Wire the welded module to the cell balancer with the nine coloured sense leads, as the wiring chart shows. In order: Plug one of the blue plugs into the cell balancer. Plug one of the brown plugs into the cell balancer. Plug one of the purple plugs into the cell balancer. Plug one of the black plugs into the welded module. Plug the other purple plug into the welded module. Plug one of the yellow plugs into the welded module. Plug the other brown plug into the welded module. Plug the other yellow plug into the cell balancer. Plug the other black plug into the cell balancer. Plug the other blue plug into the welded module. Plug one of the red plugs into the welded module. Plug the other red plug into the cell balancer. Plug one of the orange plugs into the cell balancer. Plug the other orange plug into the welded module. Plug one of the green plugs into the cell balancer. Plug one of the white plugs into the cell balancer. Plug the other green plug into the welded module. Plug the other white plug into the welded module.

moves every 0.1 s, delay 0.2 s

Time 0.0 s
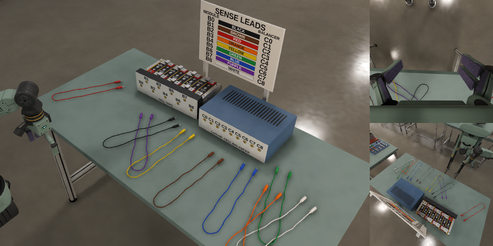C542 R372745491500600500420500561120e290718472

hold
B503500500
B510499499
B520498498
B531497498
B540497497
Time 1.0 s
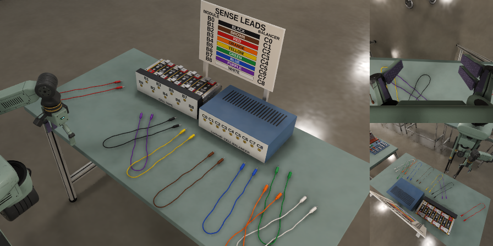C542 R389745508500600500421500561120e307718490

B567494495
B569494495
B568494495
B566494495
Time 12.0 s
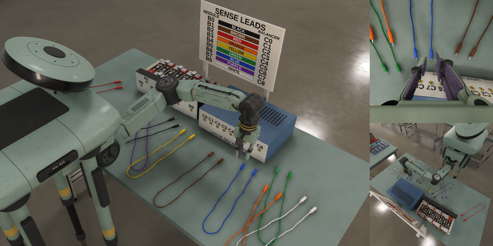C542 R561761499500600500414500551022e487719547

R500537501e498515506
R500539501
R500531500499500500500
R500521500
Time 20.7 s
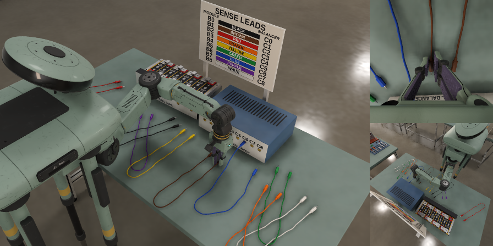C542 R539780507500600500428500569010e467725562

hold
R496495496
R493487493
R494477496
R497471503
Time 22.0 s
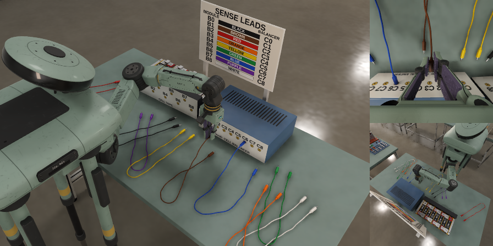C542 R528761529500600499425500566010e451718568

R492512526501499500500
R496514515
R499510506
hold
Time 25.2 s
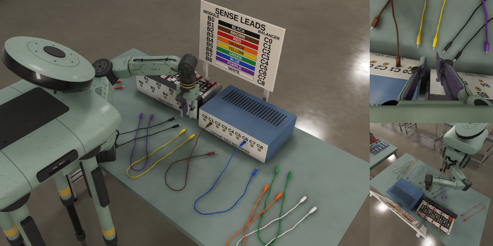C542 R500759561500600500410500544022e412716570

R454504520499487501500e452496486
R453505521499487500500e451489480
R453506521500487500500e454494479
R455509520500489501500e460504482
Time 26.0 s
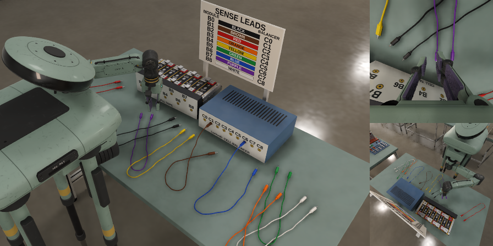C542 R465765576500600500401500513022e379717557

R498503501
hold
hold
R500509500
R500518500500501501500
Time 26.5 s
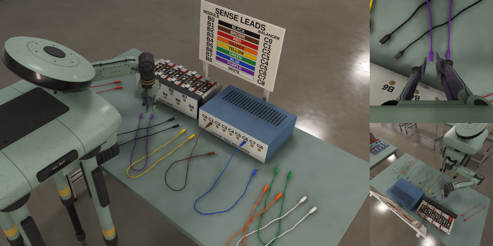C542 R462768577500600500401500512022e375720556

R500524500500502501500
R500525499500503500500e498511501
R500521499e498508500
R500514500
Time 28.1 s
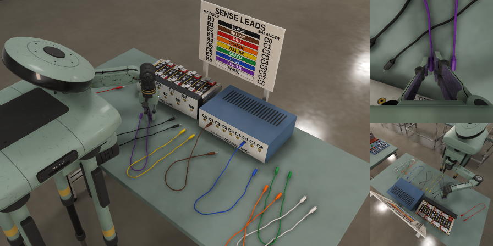C542 R462780577500600500401500516010e374726556

R503488497
R507473493
R516465483500502501500
R524469474500504501500e522477508
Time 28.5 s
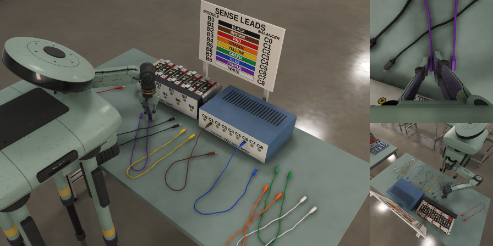C542 R463777576500600500401500516010e375723557

R531478466500505500500e527480510
R535487462499506500500e532486513
R536494462499507500500e536490514
R537496463500507499500e539489512
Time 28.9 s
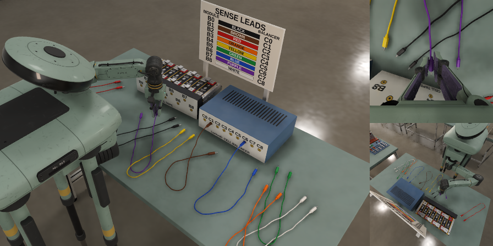C542 R474765564499600501402499522010e387715561

R538496461500507499500e542490511
R537496462499507500500e545490509
R538497464499507500500e548491507
R540497465500507499500e550490504
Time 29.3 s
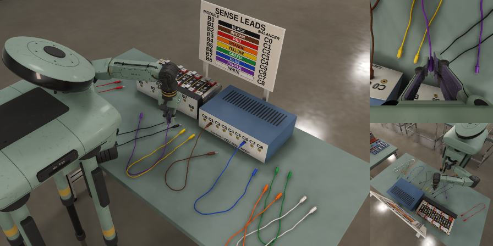C542 R490763548499600501405499532010e405710566

R541497467500507499500e551491501
R542496469500507499500e552493498
R544496470499507499500e553495495
R546497472500507499500e557506495
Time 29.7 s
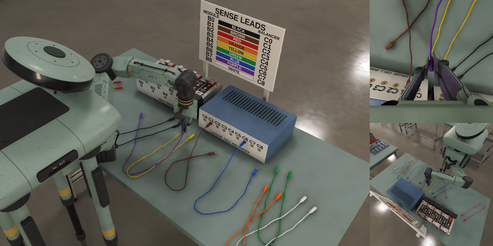C542 R508762534499600501409499541010e428706567

R547497475500507499500e557514494
R547497477500507499500
R548496479500507499500
R550496481500507499500
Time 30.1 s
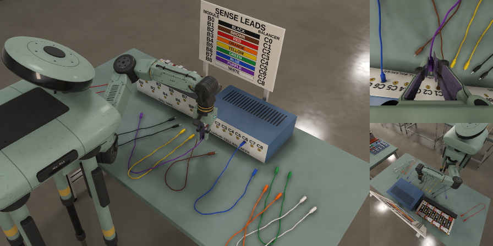C542 R525761524499600500413499550010e446709566

R550497482500507499500
R550500483501506499500e544500473
R546507485501505499500e538503474
R542513486e534510477
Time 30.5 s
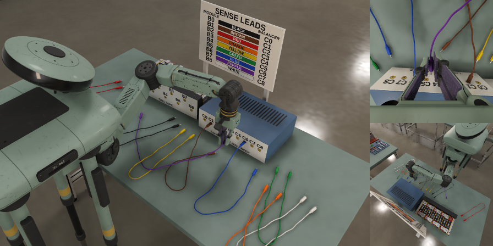C542 R549759514499600500420499559010e473710555

R527518492500501499500e521511487
R513518496500501499500
R504511500
hold
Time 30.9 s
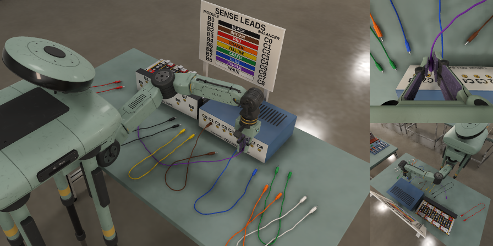C542 R564765509499600501422499562010e484714548

R500500501
hold
R501500501
R503501504
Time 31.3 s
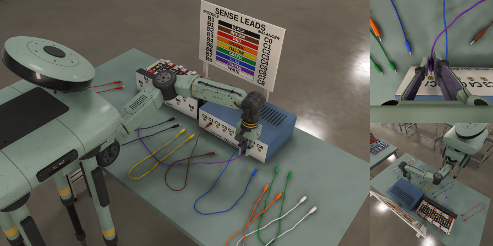C542 R565767509500600501422500563010e484715548

R505501507499501500500
R507500509
R508500509
R509500509
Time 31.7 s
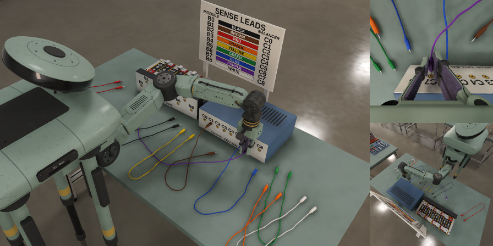C542 R566767511500600500423500563010e484715548

R509500510
R506500508
hold
R502500502
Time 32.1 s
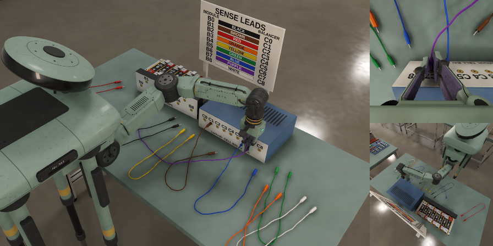C542 R569767514499600499423500564010e486717547

R501500501
R500500501
hold
hold
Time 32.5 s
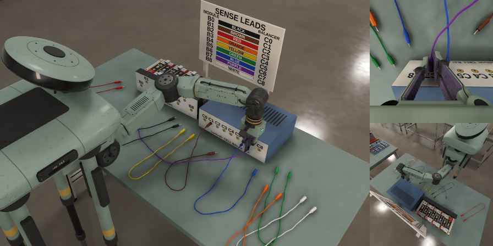C542 R569767514500600499423500564010e485717547

R500500501501500500514
R500500501501500500512
hold
hold
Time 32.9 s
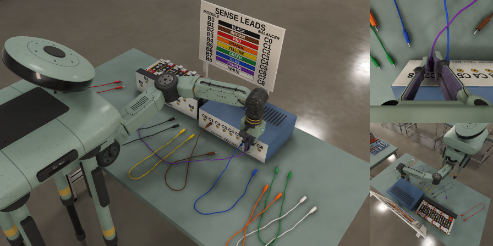C542 R569767514500600500423499564017e485716547

hold
hold
R497493502
R490481507e489488505
R478476516500501499500e478485514
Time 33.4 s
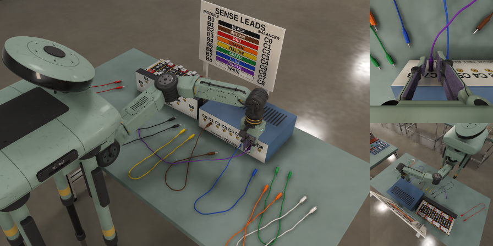C542 R569767514500600500423499564022e485716547

R466481525500503500500e466488523
R458490532499504500500e458495529
R454498534500505500500e453500530
R454502533500506501500e453503527
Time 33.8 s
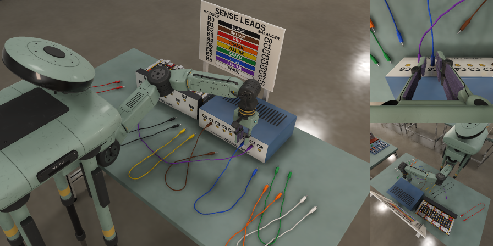C542 R557758522500600501425500566022e471711556

R453502534500506501500e452504524
R454503534500506501500e450506521
R455504534500505501500e451507517
R455504535499505501500e450508514
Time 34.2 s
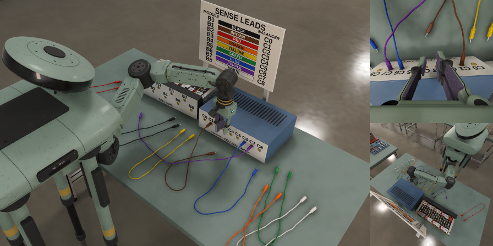C542 R537759536501600501430500572022e450713566

R454503535500506501500e449509511
R455503533500506501500e451508507
R455504533500505501500e451509504
R455504533500505501500e451508501
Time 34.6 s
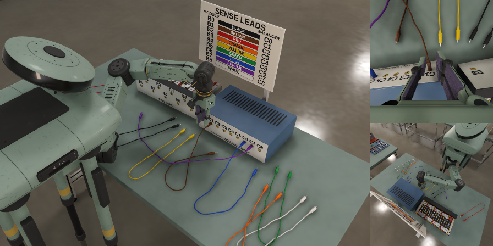C542 R517760551501600501437500577022e427716571

R454504534500506501500e449495494
R456506533500505500500e452495491
R458508531500504500500e456506492
R465512527500503501500e466511494
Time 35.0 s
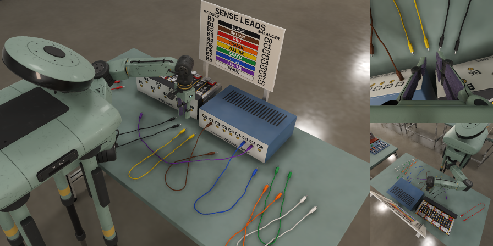C542 R498762565501600500443500582022e406717569

R477515517
R489513508
hold
hold
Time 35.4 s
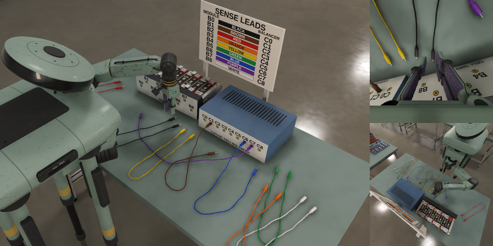C542 R485767574501600500446500584022e395722567

R500500500
hold
hold
R500514499
R500527499
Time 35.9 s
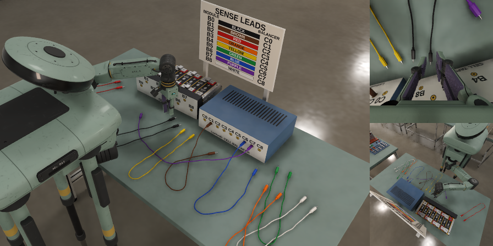C542 R484768574500600500446500584022e395722567

R499530499
R499524499e496509500
R500513499e498504500
hold
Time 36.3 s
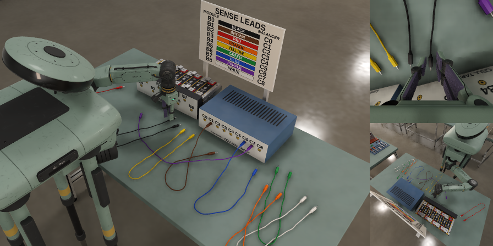C542 R484778574500600500446500584022e394727567

R500501500
R500501500500500500490
R500501500500500500490
R500501500500500500490
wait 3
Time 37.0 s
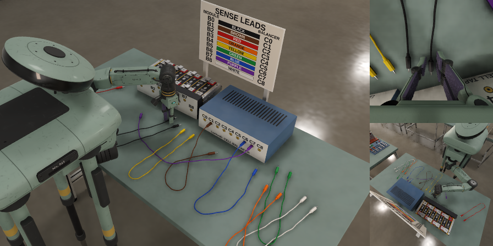C542 R484780574500600500446500584022e394727567

R500501500500500500480
hold
hold
hold
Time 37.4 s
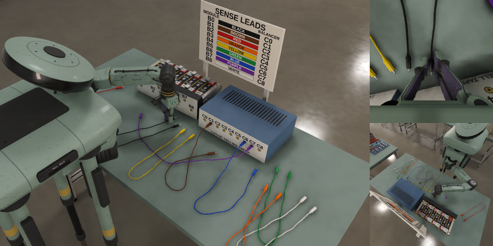C542 R484780574500600500446500584011e394728567

hold
hold
hold
hold
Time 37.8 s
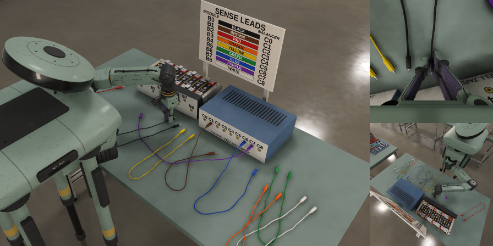C542 R484780574500600500446500584010e394728567

R495494497
R491486495
R493477497
R495471502
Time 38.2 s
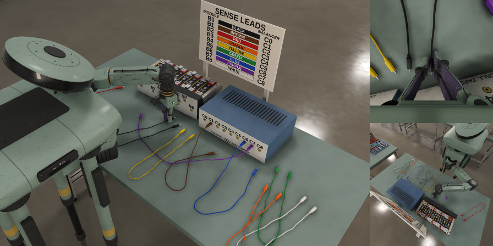C542 R482778573500600501446500584010e392726566

R488469513499497500500e493484494
R479472524500495500500e485486491
R471481532500493500500e480491489
R467491535500492500500e478484485
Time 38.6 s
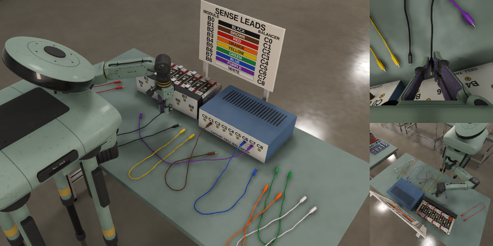C542 R477765578501600500443500582010e388721564

R465498537500491501500e478486485
R465499537500490501500e482493488
R465501537500490500500e484502491
R465501537501491500500e487504493
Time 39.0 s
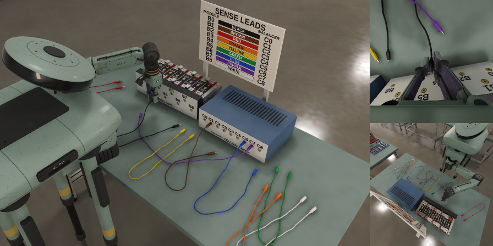C542 R462763593500600499432501574010e380717558

R465502537501491501500e490504495
R467504537500491501500e494503497
R469508535500492500500e495505498
R472512530501493500500e495506498
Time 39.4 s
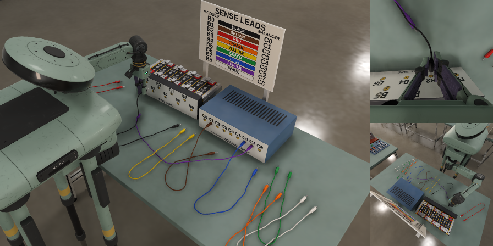C542 R447764609500600499423501564010e375718556

R480515521e496507499
R489514511e497508500
R497509504
hold
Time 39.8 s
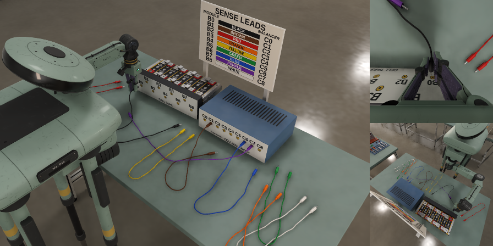C542 R437769618500600499419501559010e374722555

hold
R500500500
hold
R504501504
R508501508
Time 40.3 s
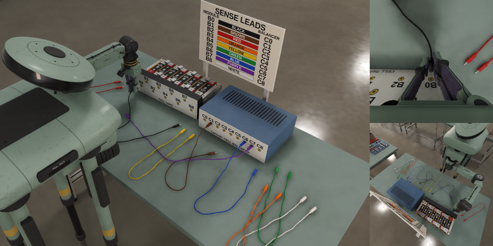C542 R437770618500600500419500559010e373722555

R509501510
R507500510
R507500509
R508500510
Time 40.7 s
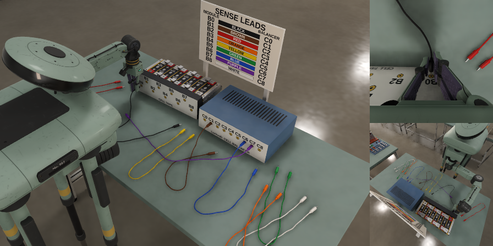C542 R440771621500600499419500559010e378723558

R506500507
hold
R501501501
R500501500
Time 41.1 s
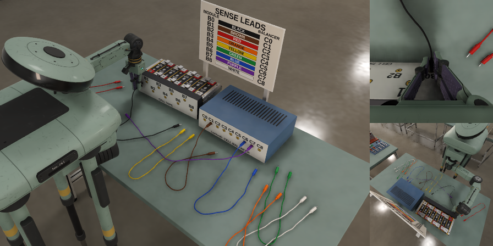C542 R442770624500600499419500559010e380723560

R500500499
hold
R500500500500500500500
hold
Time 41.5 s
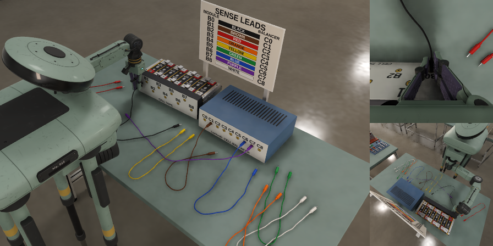C542 R442771624500600500419500559010e379723559

R500500500500500500514
R500500500500500500512
hold
hold
R500498499
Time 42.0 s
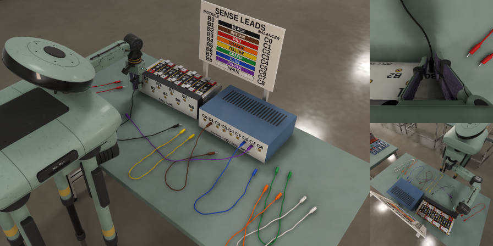C542 R442771624500600500419500559022e380723559

R499489493500497500500e497490496
R498479486500493500500
R496478476500483500500
R495485468500473500500
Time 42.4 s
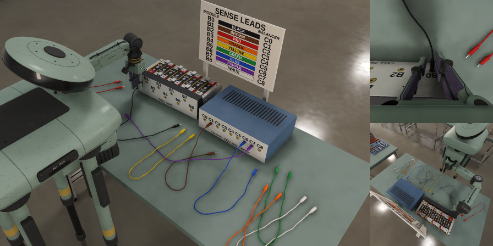C542 R441766621500600500416500555022e378720558

R494493464499468500500e479488482
R494496463499467500500e479487480
R494499463499467500500e480489480
R494501463499467500500e480491479
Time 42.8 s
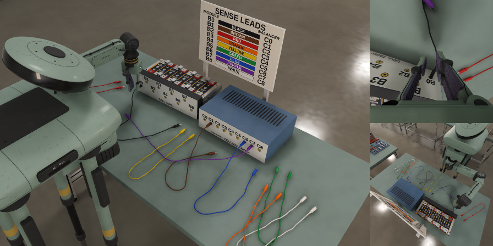C542 R439762606500600500401500514022e370714550

R494502462499467500500e481490478
R494503462499468499500e482490477
R494506462499468499500e483489476
R494509465499472500500
